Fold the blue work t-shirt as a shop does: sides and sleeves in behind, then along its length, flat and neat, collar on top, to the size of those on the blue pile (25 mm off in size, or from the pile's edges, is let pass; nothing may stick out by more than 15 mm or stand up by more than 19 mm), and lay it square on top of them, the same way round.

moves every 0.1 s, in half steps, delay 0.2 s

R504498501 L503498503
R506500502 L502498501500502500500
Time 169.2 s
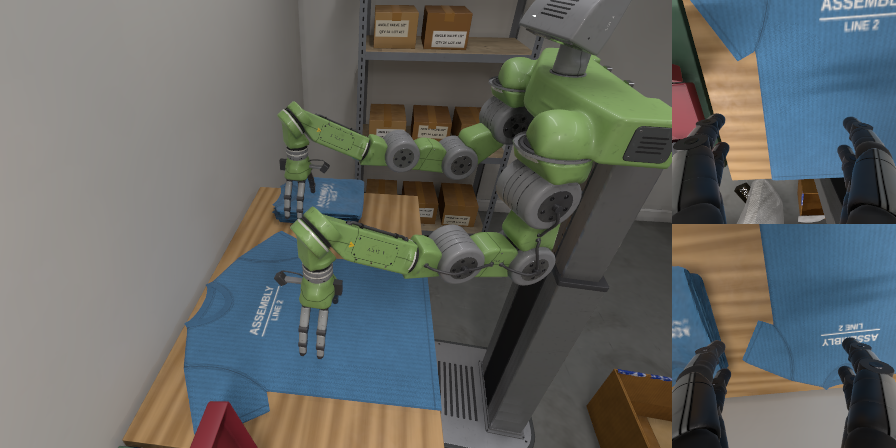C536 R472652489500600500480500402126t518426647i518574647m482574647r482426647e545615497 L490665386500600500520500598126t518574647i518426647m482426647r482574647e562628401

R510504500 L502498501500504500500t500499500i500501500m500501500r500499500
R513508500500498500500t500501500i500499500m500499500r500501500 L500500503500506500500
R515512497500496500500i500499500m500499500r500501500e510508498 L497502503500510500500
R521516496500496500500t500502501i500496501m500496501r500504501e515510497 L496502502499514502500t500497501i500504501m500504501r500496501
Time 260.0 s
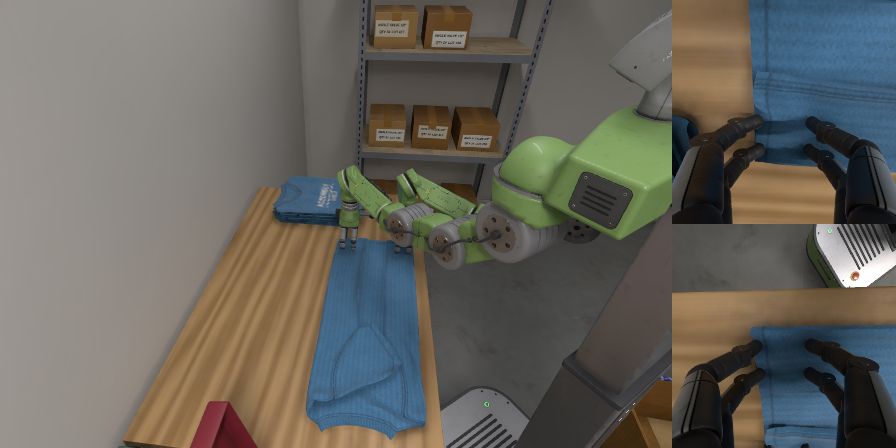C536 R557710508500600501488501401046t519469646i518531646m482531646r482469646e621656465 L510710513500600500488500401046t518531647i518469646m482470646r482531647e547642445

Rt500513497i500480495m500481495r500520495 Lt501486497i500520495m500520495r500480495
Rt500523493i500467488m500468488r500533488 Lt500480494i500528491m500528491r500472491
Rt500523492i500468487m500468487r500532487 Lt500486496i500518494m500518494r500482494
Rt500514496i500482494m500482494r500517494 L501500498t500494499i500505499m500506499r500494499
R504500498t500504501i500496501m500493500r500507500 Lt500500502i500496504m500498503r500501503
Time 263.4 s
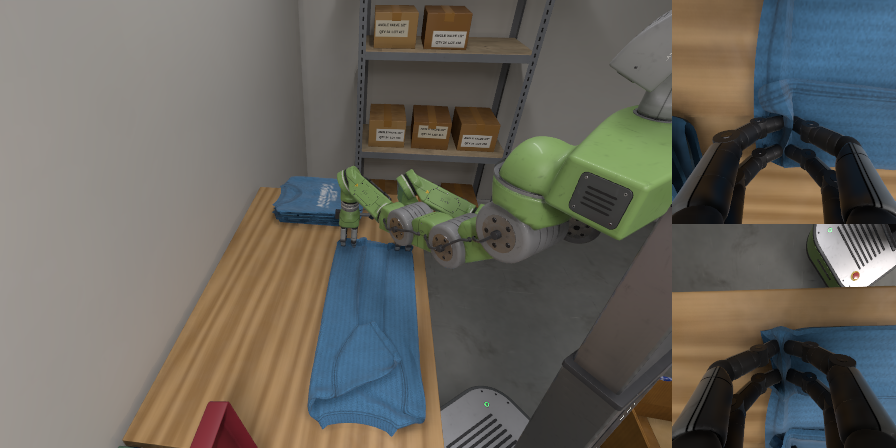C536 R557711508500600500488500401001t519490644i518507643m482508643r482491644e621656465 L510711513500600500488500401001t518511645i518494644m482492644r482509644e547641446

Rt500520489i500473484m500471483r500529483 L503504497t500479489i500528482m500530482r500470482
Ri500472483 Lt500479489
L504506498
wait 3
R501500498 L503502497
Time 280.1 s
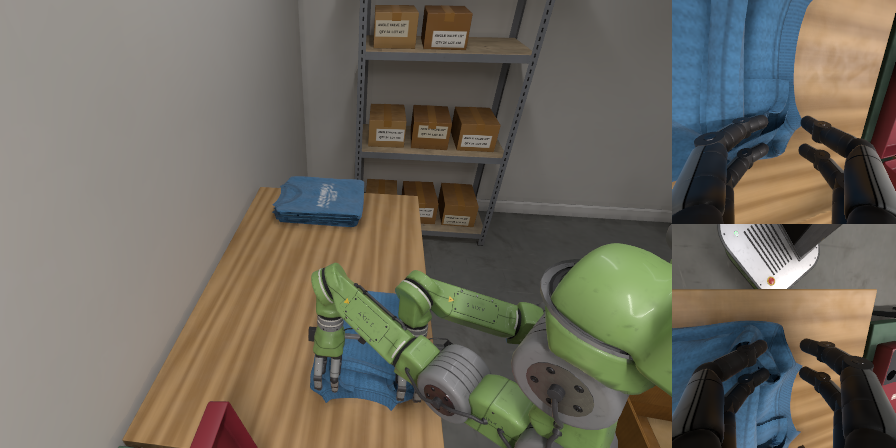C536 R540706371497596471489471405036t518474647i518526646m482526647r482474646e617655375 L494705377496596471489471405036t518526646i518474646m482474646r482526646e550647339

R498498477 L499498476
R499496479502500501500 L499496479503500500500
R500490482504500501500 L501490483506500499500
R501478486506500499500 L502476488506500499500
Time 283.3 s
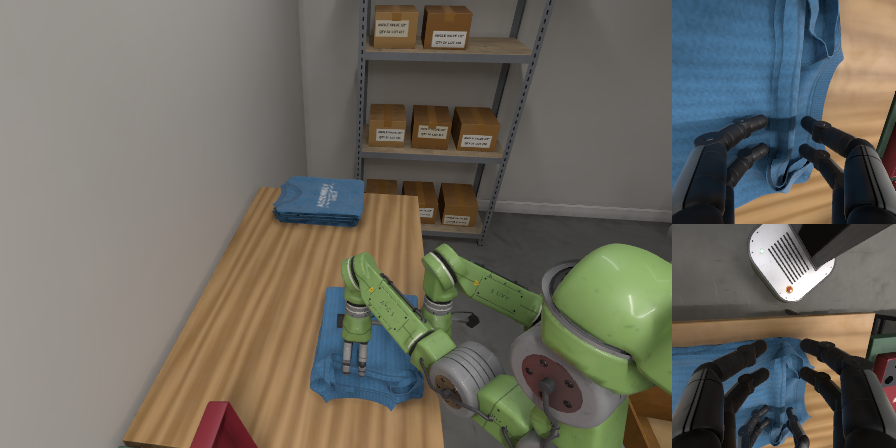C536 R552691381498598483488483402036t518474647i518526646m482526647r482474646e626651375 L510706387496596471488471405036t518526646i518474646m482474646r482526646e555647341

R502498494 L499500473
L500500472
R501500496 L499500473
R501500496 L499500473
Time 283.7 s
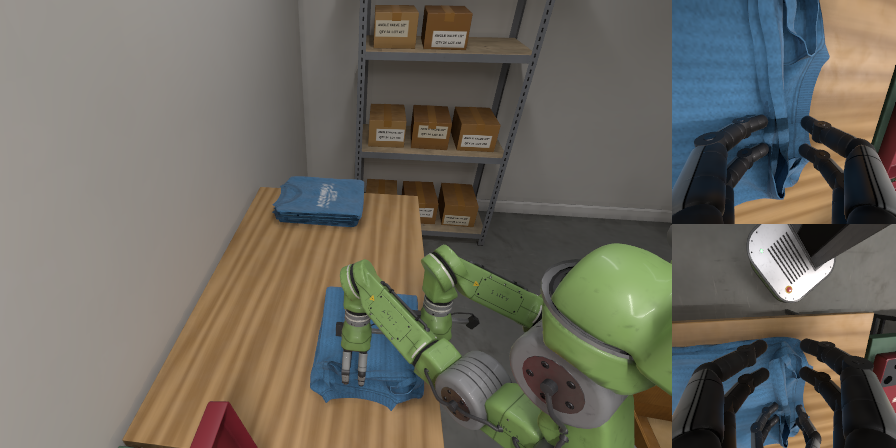C536 R552691380498598483488483402036t518474647i518526646m482526647r482474646e626651374 L509706381496596471489471405036t518526646i518474646m482474646r482526646e557648337

R501498496 L497500472
R504498495 L498500470
R504498495 L499500473
R501498496 L500498474
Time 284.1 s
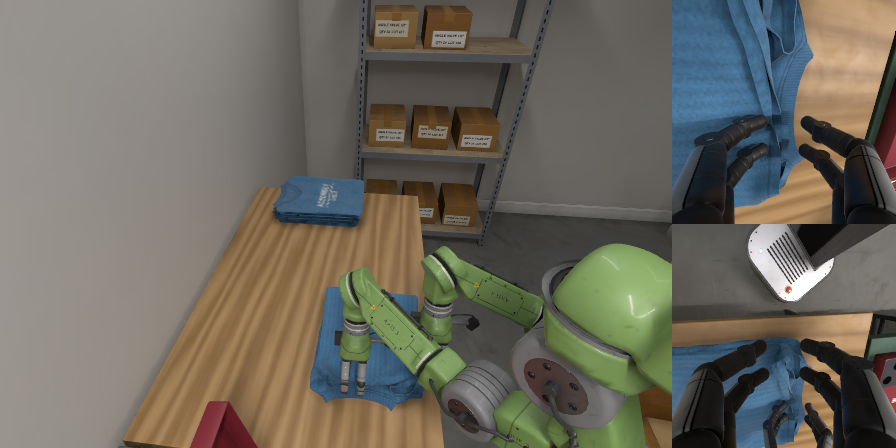C536 R552691379498598483488483402036t518474647i518526646m482526647r482474646e625651374 L509707375497596471489471405036t518526646i518474646m482474646r482526646e559649333

R501498496 L500498474
R501500496 L498494477502500501500
R501500496 L498488480503500500500
R503498497 L497474487506500499500e504504493
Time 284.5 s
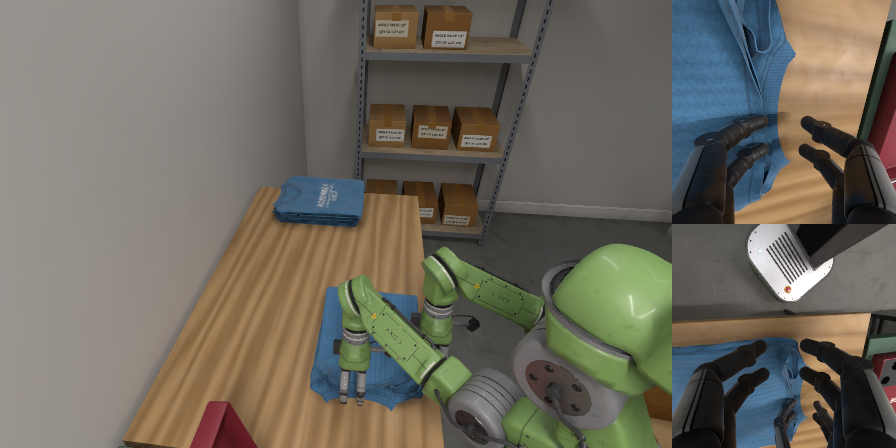C536 R552691379498598483488483402036t518474647i518526646m482526647r482474646e625651374 L508707369497596471489471405036t518526646i518474646m482474646r482526646e561649329

R501498496e500500500 L493462499508500499500e498504499
R492500501 L485452521508500499500e483492515
R479498506 L479448545508500499500e469478532
R470500512 L471458561508500499500e459476544
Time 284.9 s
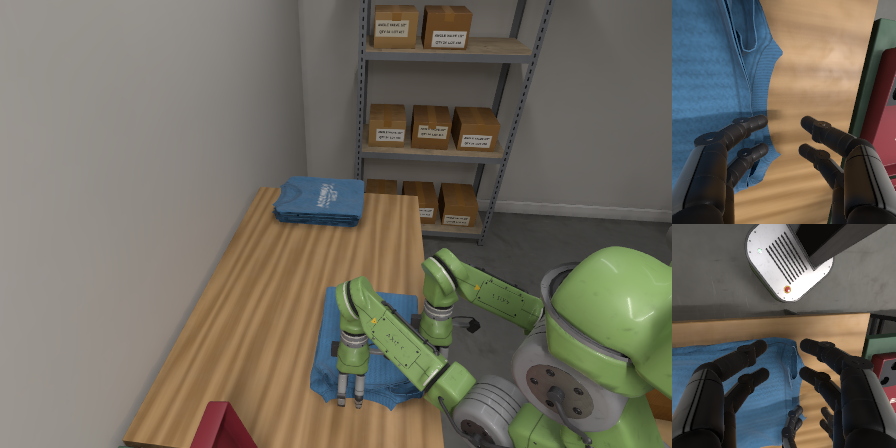C536 R552691378498598483488483402036t518474647i518526646m482526647r482474646e625652374 L507702367497597476488476404036t518526646i518474646m482474646r482526646e562650327

R466500516e472474508 L465468572508500499500e454480553
R470498517e475472508 L463478571e453480555
R477496515e478486508 L469486560e460480550
R488500508e488498506 L483494533e477490528
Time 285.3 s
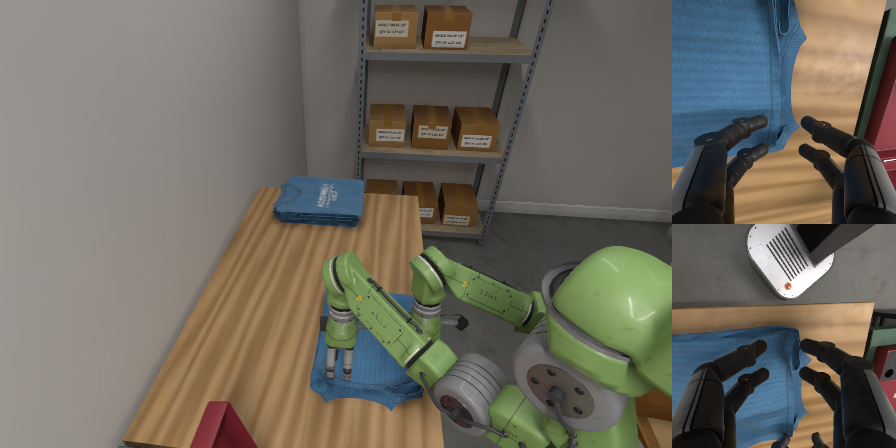C536 R545691380499598483488483402036t518474647i518526646m482526647r482474646e619649375 L500693380498598482488482402036t518526646i518474646m482474646r482526646e554645336

R499496502
L504498498
hold
hold
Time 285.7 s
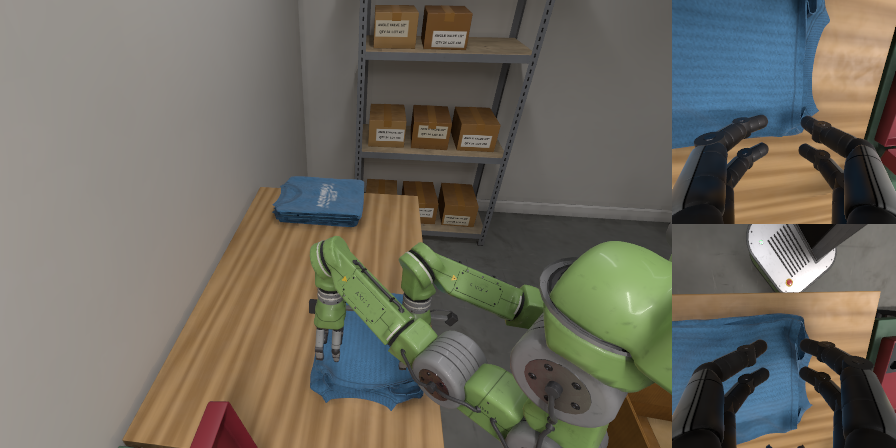C536 R542691383498598483488483402036t518474647i518526646m482526647r482474646e616646376 L495691388498598482488482402036t518526646i518474646m482474646r482526646e548642343

hold
R502500501 L502500501
R502500501 L503500503
hold
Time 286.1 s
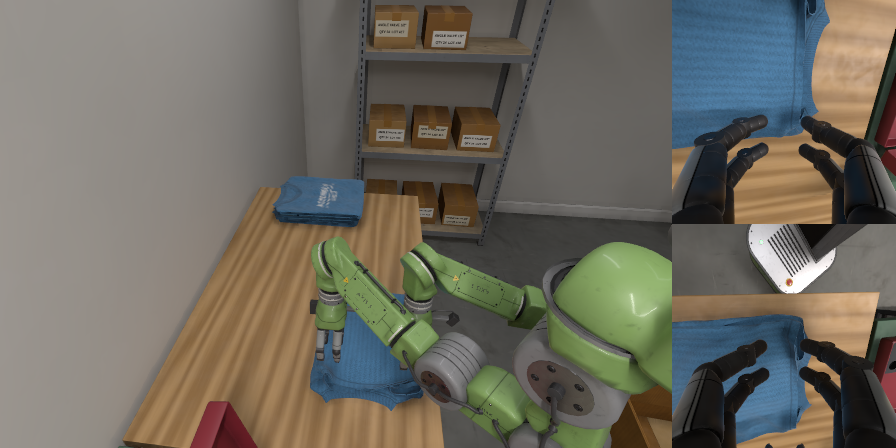C536 R542691382498598483488483402036t518474647i518526646m482526647r482474646e617647376 L495691388498598483488483402036t518526646i518474646m482474646r482526646e548642343

hold
hold
R502500501
R503500505 L502498504 B498502500
R504498511 L504498511 B496503500
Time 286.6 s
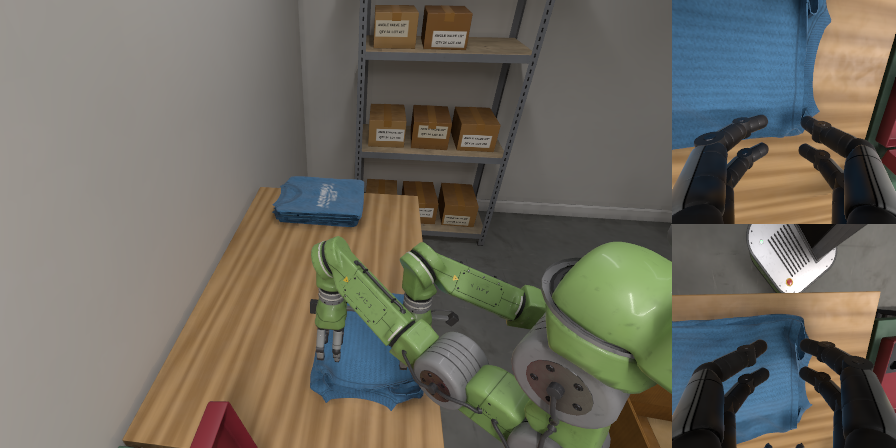C536 R542691383498598483488483402036t518474647i518526646m482526647r482474646e616647377 L495691389498598483488483402036t518526646i518474646m482474646r482526646e548643343

R504498514 L504498514 B494505500
R505498517 L505498517 B492506500
R505498519 L505498519 B490507500
R507498523 L505498525 B490508500
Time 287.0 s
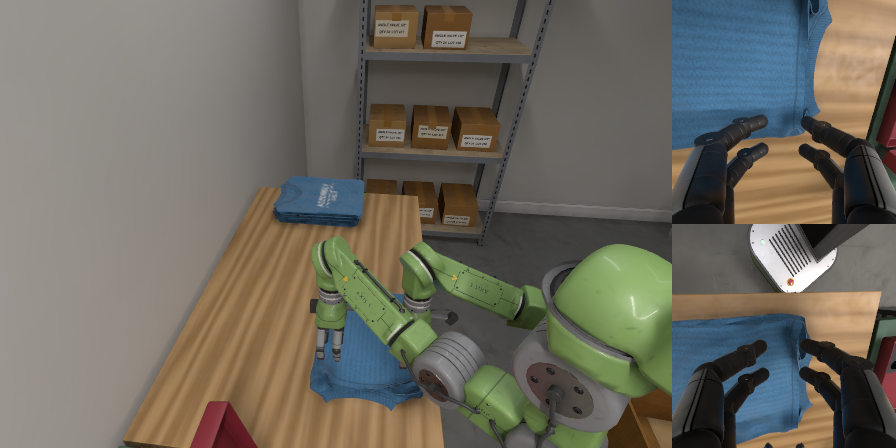C536 R542691383498598483489482402036t518474647i518526646m482526647r482474646e616646375 L495691389498598483488482402036t518526646i518474646m482474646r482526646e547642342

R506498528 L506498528 B489509500
R504500529 L506498528 B488509500
R506500528 L506498528 B488509500
R507498526 L507498526 B489509500
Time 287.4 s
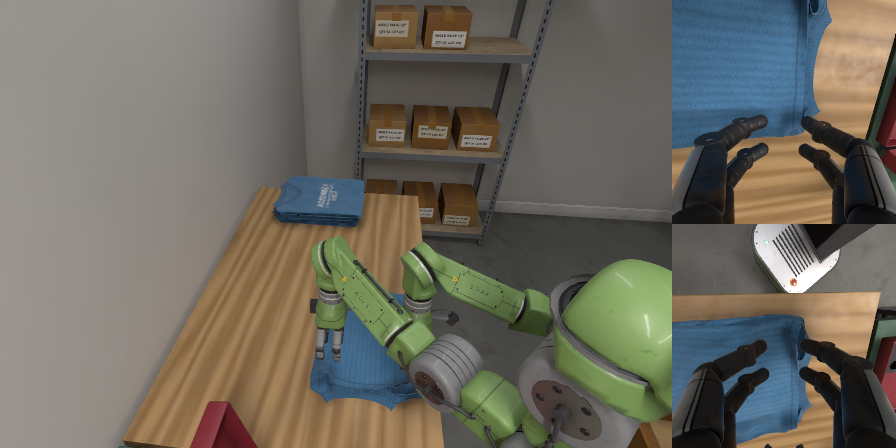C536 R542691383498598483488482402036t518474647i518526646m482526647r482474646e615646372 L495691389498598483488482402036t518526646i518474646m482474646r482526646e545641340

R505498525 L508498525 B490509500
R505500522 L505498522 B491507500
R505498519 L503498518 B493506500
R506498515 L506498515 B494505500
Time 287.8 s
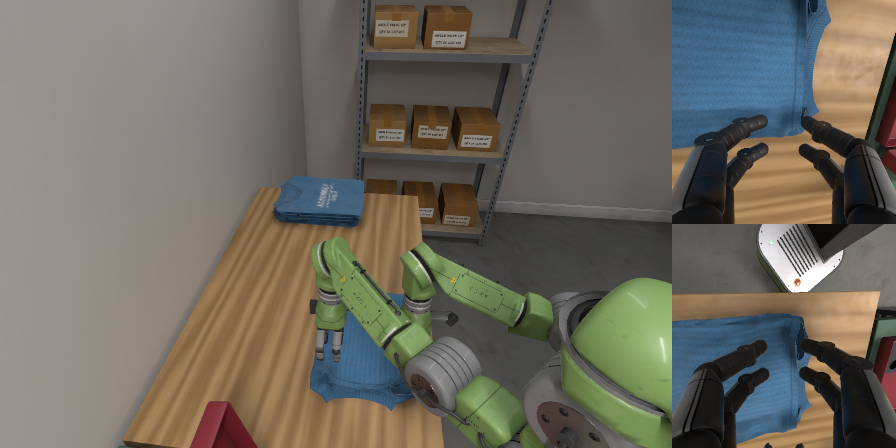C536 R542691382498598483488482402036t518474647i518526646m482526647r482474646e614645368 L495691388498598483488483402036t518526646i518474646m482474646r482526646e543640338

R505498509 L505498509 B496503500
L503498503
hold
R502500501
